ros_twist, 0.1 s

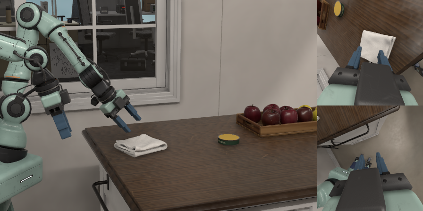R 345 -26 182, 26 18 -95, 57 -82 0, 35. L 343 366 103, 49 39 -78, -27 -78 -56, 50. Camera 1193 -1156 617, -43 87 -25, 90 44 1

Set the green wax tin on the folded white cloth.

right_twist: {linear: {x: 0.000, y: 0.000, z: 0.000}, angular: {x: 0.00, y: 0.00, z: 0.00}}
right_gripper: {position: 0.035}
left_twist: {linear: {x: 0.181, y: 0.175, z: -0.007}, angular: {x: -0.39, y: -0.40, z: 0.58}}
left_gripper: {position: 0.054}
